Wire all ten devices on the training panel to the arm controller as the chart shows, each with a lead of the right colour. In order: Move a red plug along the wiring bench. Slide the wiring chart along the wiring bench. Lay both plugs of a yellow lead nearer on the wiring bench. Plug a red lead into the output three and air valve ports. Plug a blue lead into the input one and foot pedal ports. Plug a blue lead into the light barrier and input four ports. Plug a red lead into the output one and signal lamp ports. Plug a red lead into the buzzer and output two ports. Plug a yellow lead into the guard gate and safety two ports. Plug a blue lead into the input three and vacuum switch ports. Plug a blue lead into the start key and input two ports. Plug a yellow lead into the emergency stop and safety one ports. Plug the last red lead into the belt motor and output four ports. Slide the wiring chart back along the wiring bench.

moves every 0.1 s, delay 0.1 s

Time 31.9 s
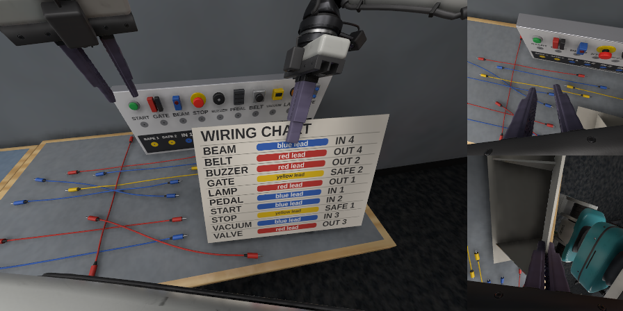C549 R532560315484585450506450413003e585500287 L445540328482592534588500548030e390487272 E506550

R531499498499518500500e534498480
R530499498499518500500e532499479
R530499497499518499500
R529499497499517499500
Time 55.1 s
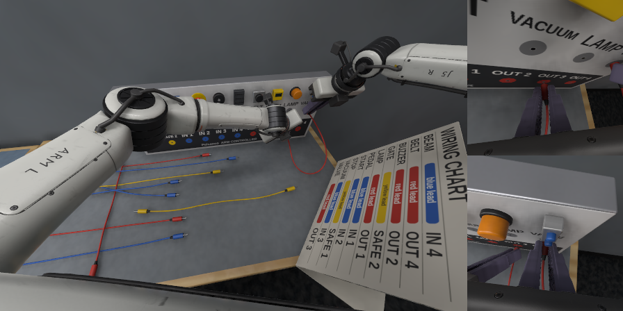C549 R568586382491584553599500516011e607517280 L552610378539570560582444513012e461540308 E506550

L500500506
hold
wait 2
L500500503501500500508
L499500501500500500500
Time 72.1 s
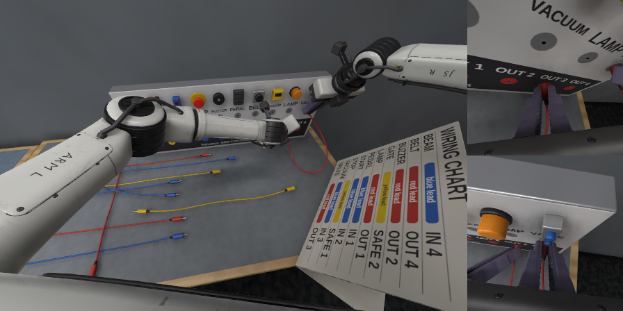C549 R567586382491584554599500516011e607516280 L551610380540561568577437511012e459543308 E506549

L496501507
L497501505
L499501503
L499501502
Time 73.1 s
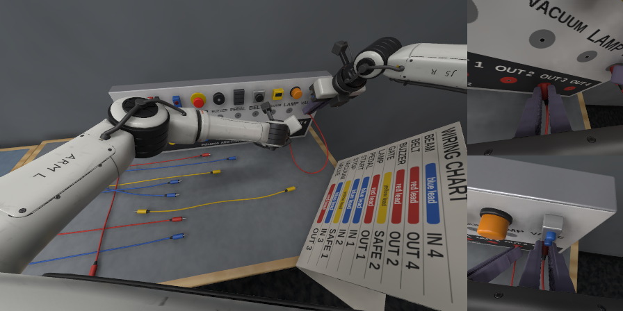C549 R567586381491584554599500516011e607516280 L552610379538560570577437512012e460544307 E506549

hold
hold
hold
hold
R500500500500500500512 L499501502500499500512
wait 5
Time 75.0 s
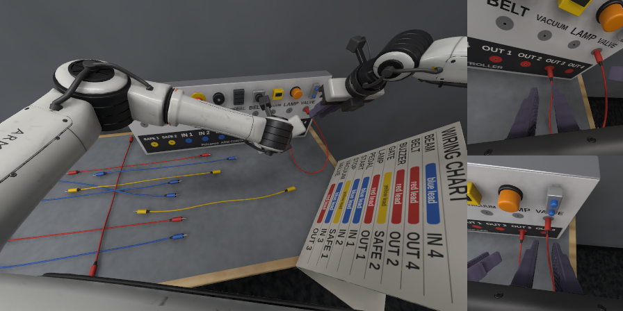C549 R568580366495584555600500509023e616510270 L541597358532566568583446513024e448529310 E506549

R494489468499507500500e505488487 L458483475496501510500
R491486471499507500500e501486491 L452487482496501510500
R488482474500508500500e498486494 L448490487497500510500
R486480476500508500500e495485497 L447491490497500510500
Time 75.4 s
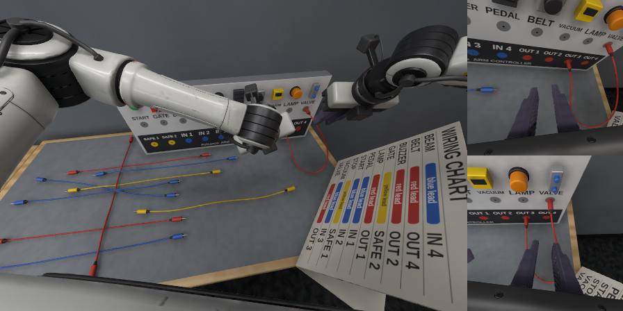C549 R566576352501584555600500497023e618506264 L523589347523573564590459515024e436519309 E506549

R485479477499507500500 L447491490496500510500
R485478478499507500500 L447490490496500510500
R485478479499507500500 L447491490497500510500
R485478479499507500500 L447491489497501510500e465485483
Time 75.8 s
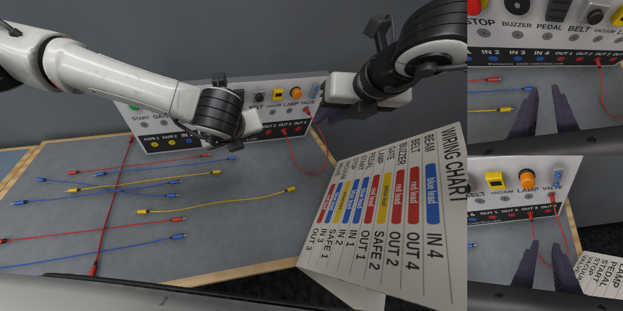C549 R560566341508584554599500486023e616499263 L501585342512578561595473516024e420512305 E506549

R484479478499507500500 L447491489497501510500e466487481
R484478478500508500500 L447491490497500510500e464489479
R486478480500507500500 L447491490497500510500
R487480481500506500500 L448491490497500510500
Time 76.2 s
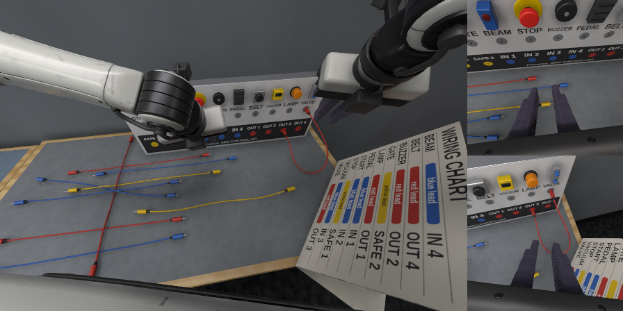C549 R553557332514584553597501474023e610491263 L478581338502582558598487515024e404506297 E506549

R489484484500505500500 L458493491497500508500
R492489489499504499500 L470495494498500506500
R496494494499503500500 L483497497499500504500
L493499499
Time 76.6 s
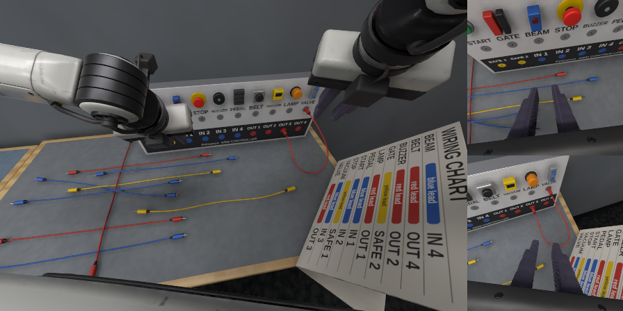C549 R548549325519584551594500467023e605485262 L459577334493583555599499514024e391506288 E506549

R500500500500500500500
hold
hold
hold
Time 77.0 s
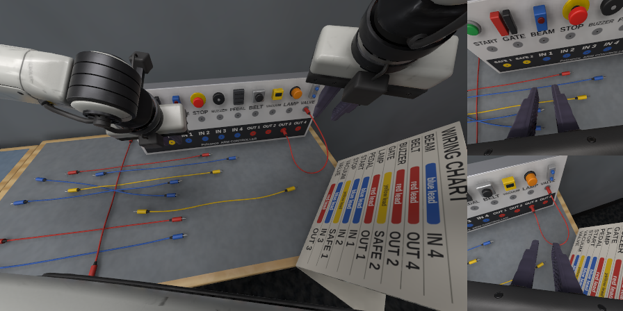C549 R548549324519584551594500466023e605485262 L458577334492583555599500515024e391506287 E506549

hold
L500499500
hold
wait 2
B494500500
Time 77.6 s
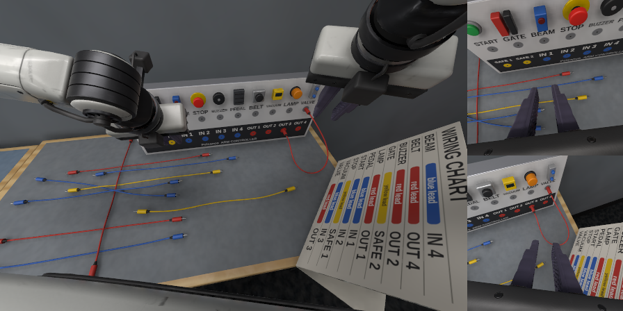C549 R548549325519584551594500466023e605485262 L458577334492583555599500515024e391506287 E506549

B481500500
R500499498 B465500500
L500498497 B453500500
B448500500
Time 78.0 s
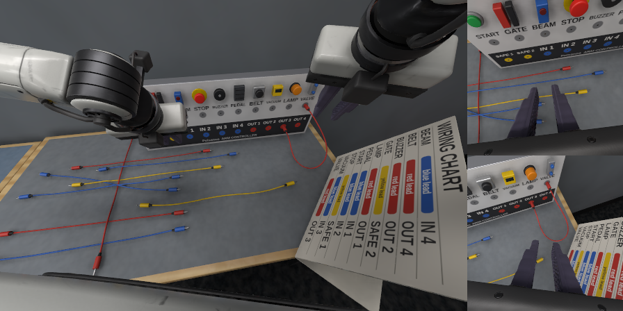C549 R548549324519584551594500466023e605485262 L458577334492584554599500515024e391506287 E506550

B450500500
B459500500
B474500500
B490500500
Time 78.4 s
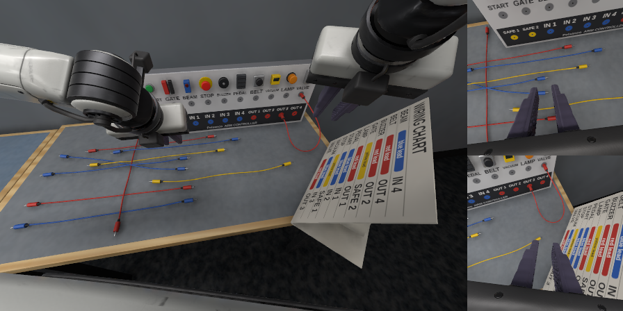C549 R548549325519584552594500466023e605485263 L458577334492583555599500515024e391506288 E506549

B500500505
B503500513
B501500522
L499499499 B500500531
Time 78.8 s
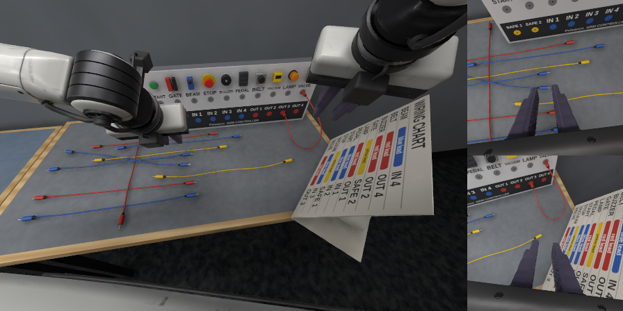C549 R548549324518584551594500466023e605485262 L458577334492583555599500515024e390506287 E506550

L499499499 B499500539
R499500501 L499500500 B499500546
B500500553
B500500560
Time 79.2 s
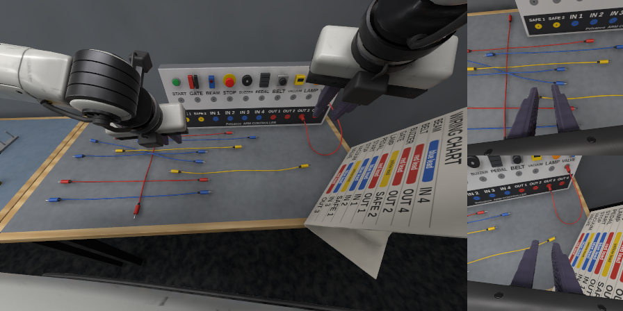C549 R548549325519584551594500466023e605485262 L458577334492583555599500515024e390506287 E506550

B500500566
R499500500 L499500500 B500500571
B500500575
B500500578
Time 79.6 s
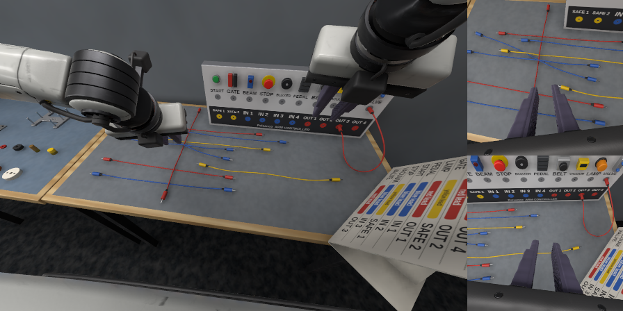C549 R548549325519584551594500466023e604485263 L458577334492583555599500515024e390506287 E506550

R500500500500499500500 B500500580
B500500581
B500500581
B500500581
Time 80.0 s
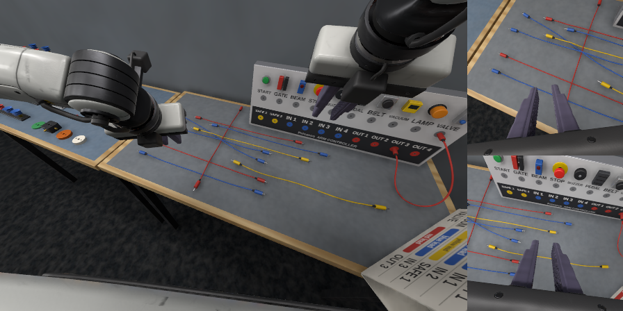C549 R547549325518584551594500467023e605485262 L458577334492583555599500515024e390506287 E506550

B500500580
B500500577
B500500573
B500500569
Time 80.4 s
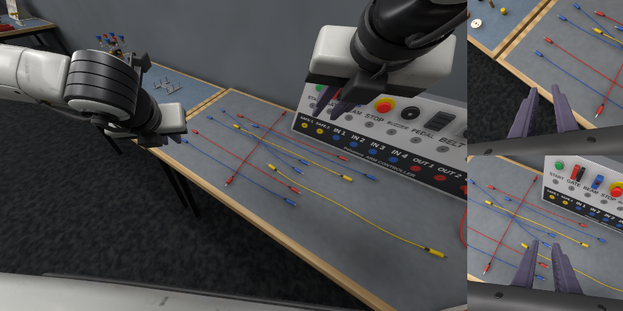C549 R547549325518584551594500467023e605485263 L458577334492583555599500515024e390506287 E506550

B500500564
B500500558
B500500551
R501500499 L501500500 B500500544
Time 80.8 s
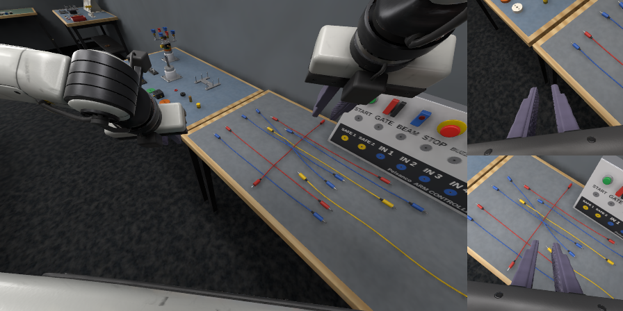C549 R547549325518584551594500467023e605485263 L458577334492583555599500515024e390506287 E506550

B500500536
B500500528
B500500519
B500500511
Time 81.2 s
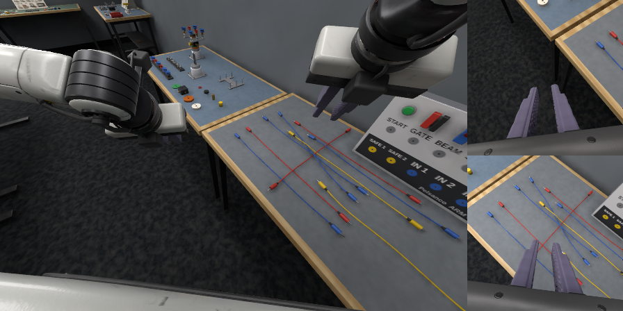C549 R548549324518584551594500467023e605485262 L458577334492583555599500515024e390506287 E506550

R501500500500501500500 L501500500 B501500501
B504500489
B508500476
L501501501 B513500464
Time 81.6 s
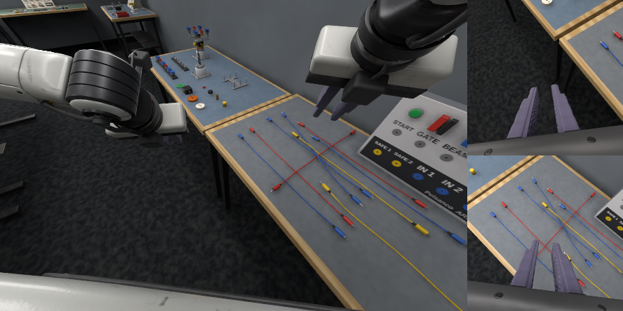C549 R548549325519584551594500466023e605485263 L458577334492583555599500515024e391506288 E506549

R502501500 B518499453
Re501498497 L501500501 B522499443
L502500501 B524499435
B526498429
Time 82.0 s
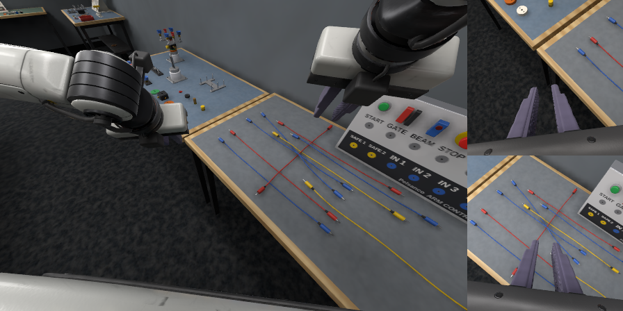C549 R548549324519584551594500466023e605485262 L458577334492583555599500515024e391506288 E506549

B527498425
R501500500 B527498424
B527498426
B526498430
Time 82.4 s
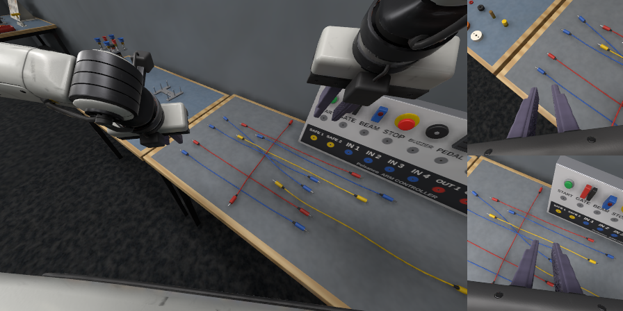C549 R548549324519584551594500466023e605484261 L459577334492583555599500515024e391506288 E506550

B524499435
B521499443
B517499453
B513499464
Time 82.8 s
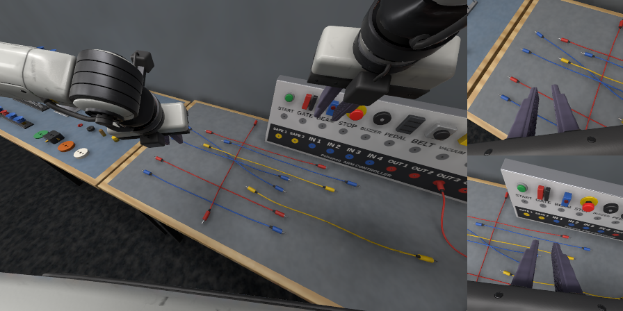C549 R548549324519584551594500466023e605484261 L459577334492583555599500515024e391506288 E506550

R499499500 L499499499 B508500476
B504500489
R498500500 L498500499
hold
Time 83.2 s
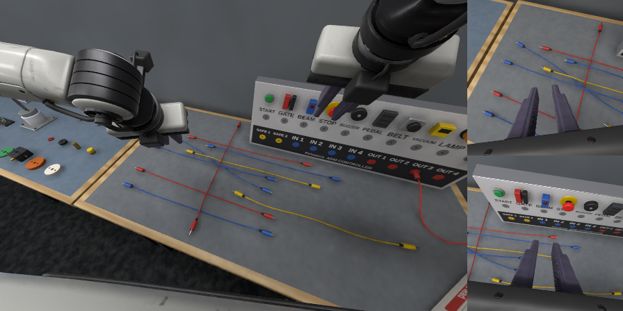C549 R548549324519584551594500466023e605484262 L458577334492583555599500515024e391506287 E506550

R500500500
hold
hold
R509506501500505500509 L504501508500495500500
R518513503500511500500 L508501516500491500500
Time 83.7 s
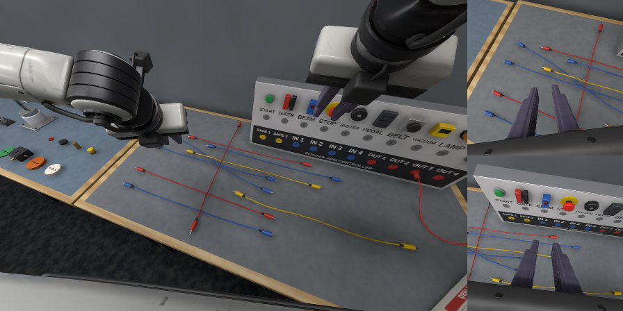C549 R548549325519584551594500466023e604484262 L458577334492583555599500515024e391506287 E506550

R525519505500515500500 L512502523500487500500
R528521505500518500500 L514502527500485500500
R529522504500519500500 L514502528500484500500
R530522504500518500500 L514502528500484500500
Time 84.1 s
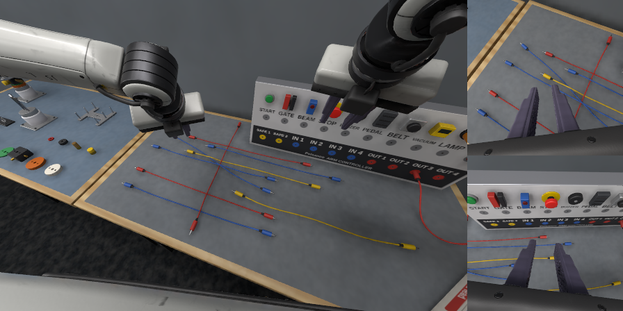C549 R558556326529584546585500447032e605487264 L463578343482583552595500532024e403505296 E506550

R530522505500518500500e501507505 L514502528500484500500
R530522505500518500500 L515502528500485500500
R529521505500518500500 L514503528501485500500
R529521505500518500500 L514503528501485500500
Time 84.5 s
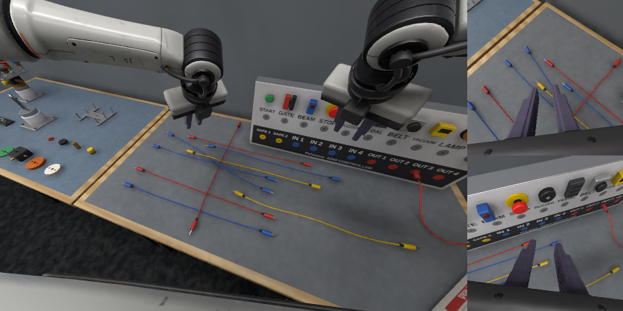C549 R571566328540584536567500425032e606490267 L469578355470584545584501554024e419506303 E506549

R529522504500519499500 L513505527501484500500
R529524504501519499500 L512510525501484499500
R526530505501518500500 L509521520501485500500
R522537504500517500500e502526515 L507532515501486500500
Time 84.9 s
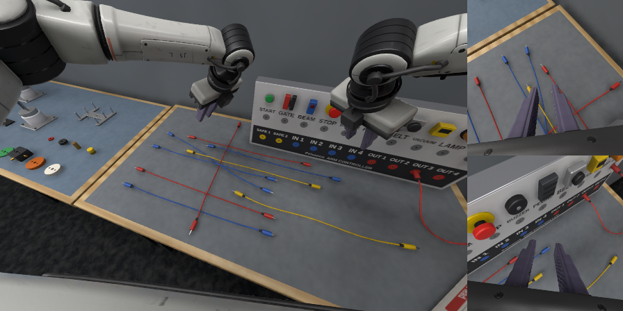C549 R583576330549584523543500410032e606496271 L475581367460584537568500573024e436511308 E506549

R514545503500515500500e499530519 L504541509501488500500
R506550501500513500500 L501545504501490500500
R501552501501511500500e493533519 L500545501501492500500
R499550500501509500500e495538516 L500543500500492499500
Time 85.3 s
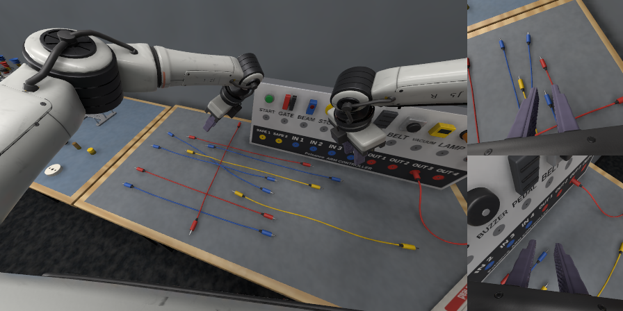C549 R590595331553584510520499402032e605508278 L477598371453584528552501585024e449524309 E506550

R500541500500507500500 L500534500500494499500
R500528500500505500500 L500522500501496500500
R499514500 L500511500501498500500
hold
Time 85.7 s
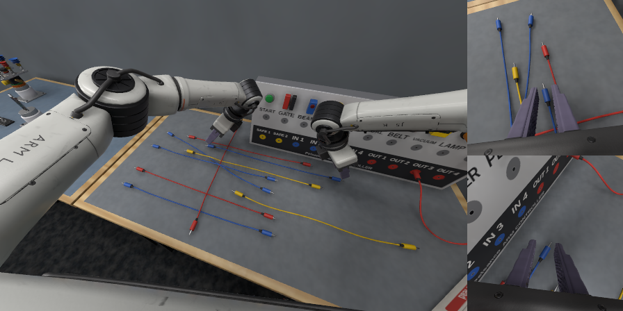C549 R590612331555584504508499400032e602520284 L477612371451584524544500590024e455534309 E506550

hold
hold
hold
hold
R500509500500499501500 L499509501500502500500
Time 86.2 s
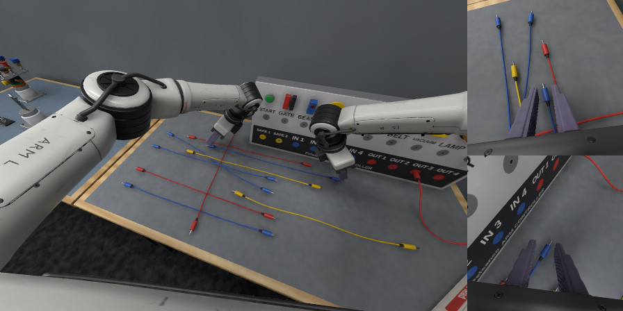C549 R590614332555584504508500400032e602521285 L477613371451584524543500590024e455534309 E506550

R499518500501497501500 L498518501500503500500
R500521499 L498521501
R500518499500499500500 L499517500500501500500
R500510500 L500510500
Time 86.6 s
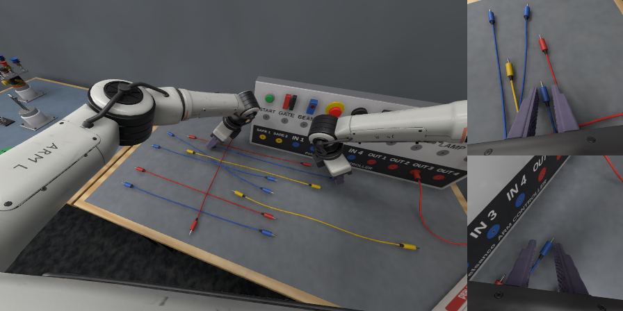C549 R590620331554584506511500401032e602524285 L476620372451584525546500589024e455538309 E506550

hold
hold
R500501500500500500467 L501501500499500500477
hold
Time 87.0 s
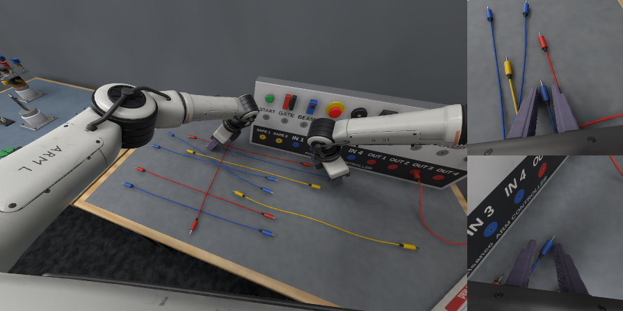C549 R590622331554584506511500401033e602525286 L476622372451584525546500589023e455539309 E506549

hold
hold
hold
hold
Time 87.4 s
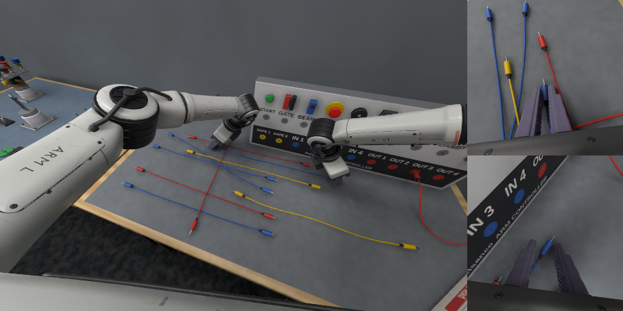C549 R590622331554584506511500401032e602525286 L476622372451584525546501589012e456539309 E506550

hold
hold
hold
R501501501
hold
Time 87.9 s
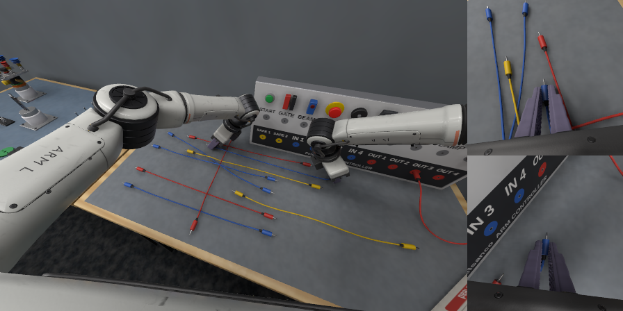C549 R590622331554584506511500401012e602525286 L476622372451584525546500589012e456539309 E506550

R500501501 L501501500
R499501501 L502501499
R499501501
R499501501
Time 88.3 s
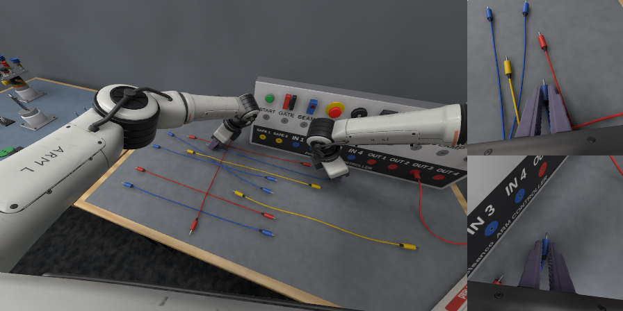C549 R590622332554584506511500401012e601525286 L477622372451584525546501589012e456540308 E506549

hold
hold
hold
R497489502500496500500 L509486497501505499500
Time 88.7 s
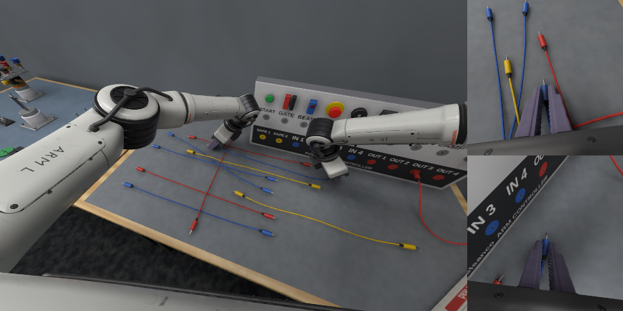C549 R589622332554584506511500401012e601525286 L477622371451584525546501589012e456539308 E506550

R494477503500491500500 L518473494502510498500
R496472501500488500500 L524471491503514498500
R500475499500486500500 L529480487503517498500
R503478498500486500500 L532485486503518498500
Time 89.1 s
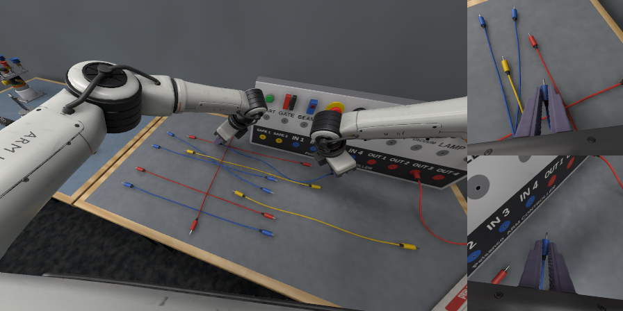C549 R588613332552584514525500403012e604520284 L485612368459584536560496580012e452531310 E506549

R503480497500486500500 L533485486503518498500
R503481497499485500500 L533486486503518498500
R504481496499485500500e520497480 L534487486503518497500
R504481496500486500500e521499478 L535488485503518497500
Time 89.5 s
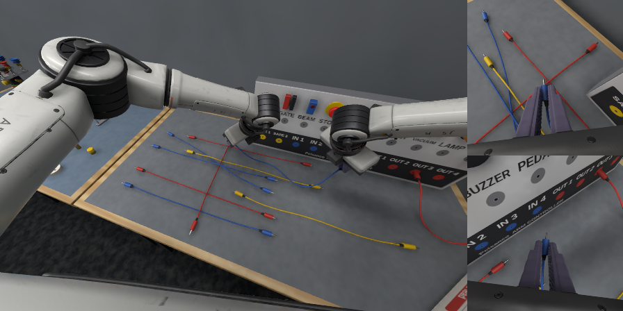C549 R589604331548584525546500411012e611514276 L500606362473583550580490559012e450524309 E506549

R504482496500486500500 L535488484502518497500
R504481496500485500500 L535489484502518497500e502489498
R504481495500485499500 L535490484502518496500e502489498
R504482494500486499500 L535491484502519496500
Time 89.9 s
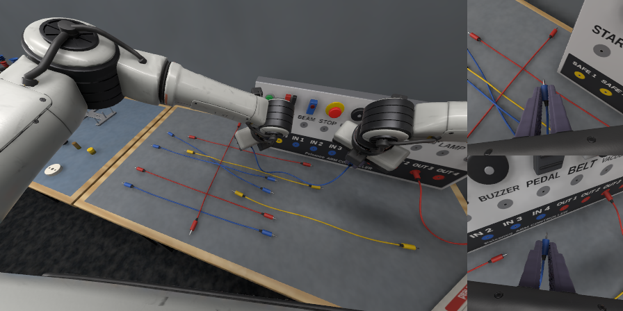C549 R591596329541584536565500424011e620513266 L515601355492581558592485535012e451520309 E506550

R504483494500486500500 L536493484502519496500
R504484494500486500500e520508469 L536495486501518496500
R505485494500485500500e518513469 L536497487501518496500
R507488496500485500500e516511468 L536502489501518496500
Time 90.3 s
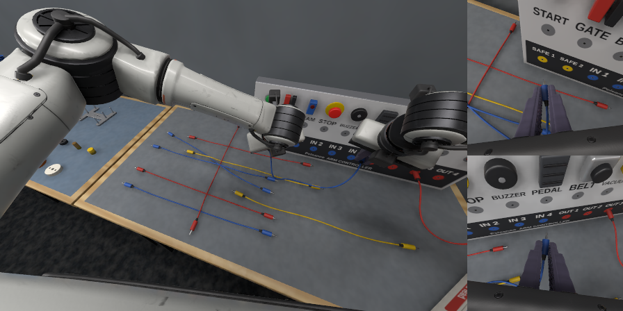C549 R592588326532584544580500440011e627513253 L531598348513580559597479508012e452517308 E506549

R508490499500486500500e512511472 L536507492501519496500
R510495505499486500500e509510477 L535512497501519495500
R511499511500487500500 L534517501500518495500
R511502516500490500500 L530518506500514496500
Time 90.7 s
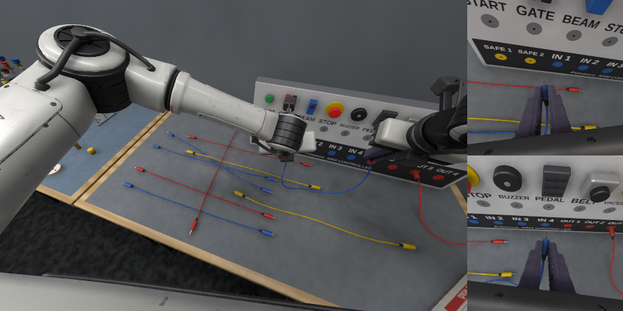C549 R596585327522584549591500459011e633518241 L546602346533578554594473480012e454521309 E506549

R510504519500493499500 L524517511500510497500
R508503520 L516515517500506498500
R506502518 L509513519
R503502510 L503507513501500500500
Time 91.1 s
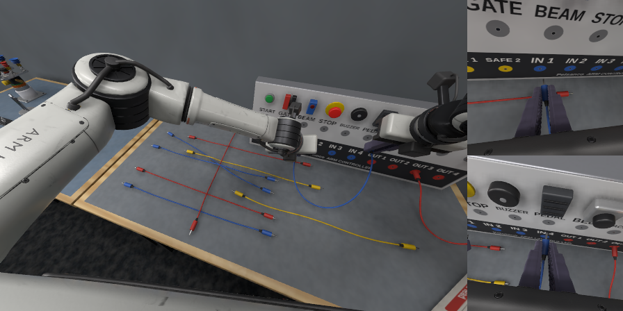C549 R600586335518584551594500467011e633519241 L556609351543576548590470468012e457529308 E506549

R501500503 L501502505
hold
hold
hold
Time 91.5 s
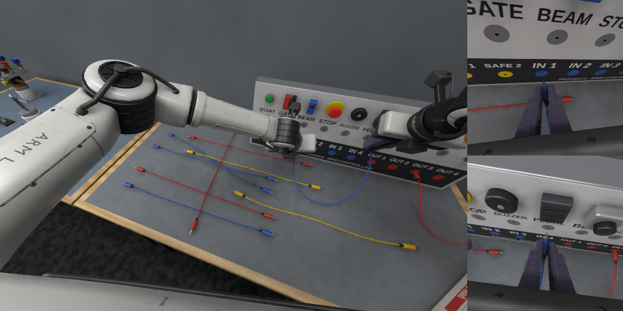C549 R601586337518584551594500467011e633519242 L556610353543576549590470468012e459531308 E506549

hold
R500500500
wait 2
R501500502 L500500502
R502500504 L500499505
R503500505 L500499505
R502500505 L501500505
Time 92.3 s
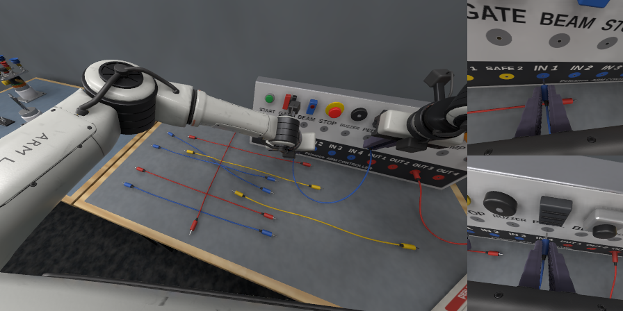C549 R601586338518584551594500467011e633519243 L556610355542576549590470468012e459531308 E506549

R501500505 L502500505
R502500505 L502500505
R502500505 L502500505
R502499506 L502500506
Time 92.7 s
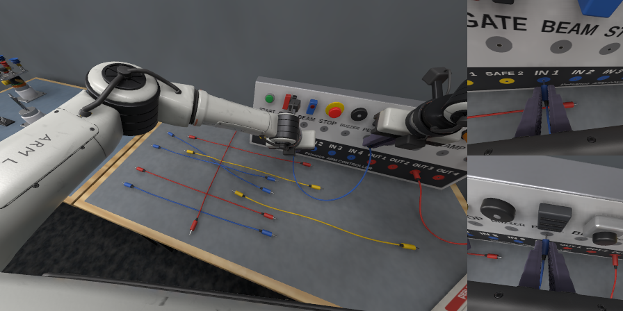C549 R602586340518584551594500467011e632519244 L557610357543576549590470468012e460531308 E506550

R503499507 L502500508
R503499508 L502500509
R503499508501500500500 L501500509
R503500509 L501500510
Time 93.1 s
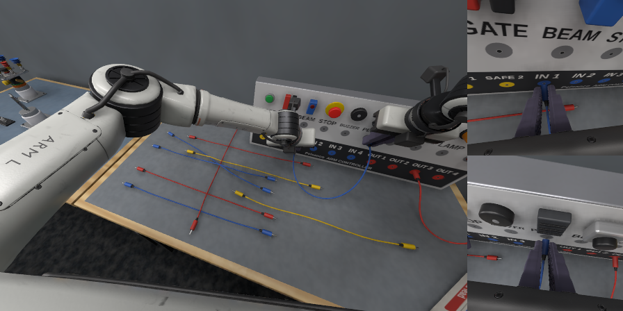C549 R603586342518585550594500467011e632518246 L558610358543577548590470468012e461532308 E506550

R504500511 L501500512
R504500511 L501500513
hold
R503500506 L500500509
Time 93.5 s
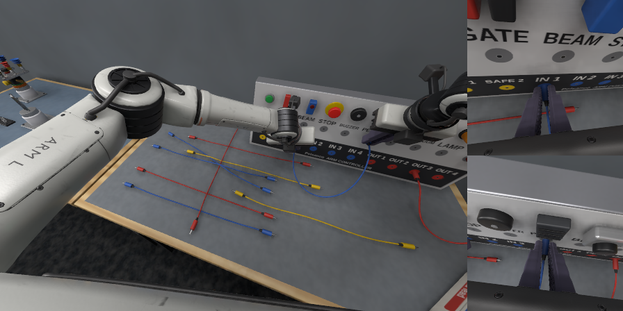C549 R603586343518585550594500467012e631518247 L558610360543577547590470468012e461533308 E506550

R502500505 L500500506
R501500503 L500500504
R501500502 L500500502
hold
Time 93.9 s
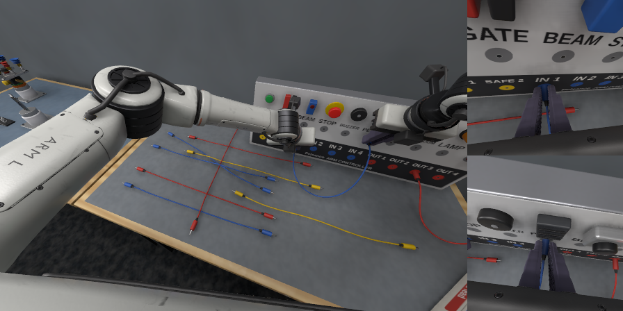C549 R603586343518585550594500467011e631518246 L558610359543576548590470468012e461532308 E506550

L500500502
hold
hold
R500500500500500500500
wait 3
R500501500500500500512 L500500502500500500512
hold
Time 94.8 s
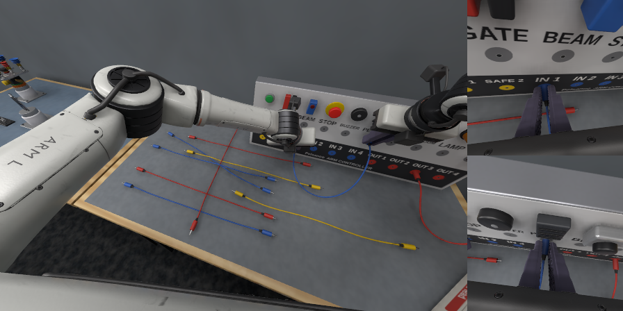C549 R603586342518584551594500467011e631518246 L558610359543576549590470468012e461532307 E506550

hold
hold
hold
hold
